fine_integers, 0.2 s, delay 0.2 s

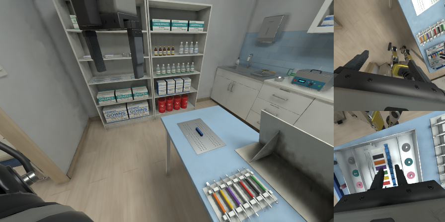R 251 -296 85, -19 22 -96, 74 67 0, 30. L 306 263 473, 0 0 -100, 0 -100 0, 110. Base. Camera 119 41 533, 74 38 -55, 46 -89 0
25052,-29611,8514,-11590,-26257,-1772,3033,30578,26297,47284,31410,-9,2,11000,0,0,0

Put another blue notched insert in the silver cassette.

25027,-29618,9625,-11569,-26236,-1755,3033,30598,26286,47280,31412,-10,2,11000,-18,-6,2
